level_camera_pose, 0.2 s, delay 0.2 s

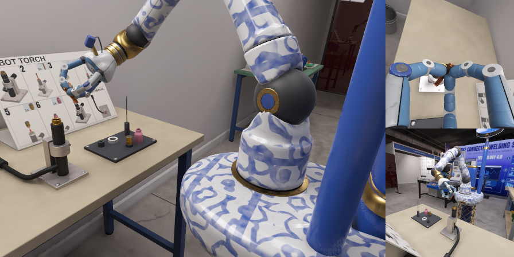R -305 212 692, -63 54 -56, -64 5 76, 4, tips 0 -15 132, 7 4 132, -6 4 133. Camera 450, 3 38 92, 100 -7 0
R424553423437554444436505576004t500500500i500500500m500500500

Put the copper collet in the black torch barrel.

R421554422430528434432503573000t500503499i496498497m504498497
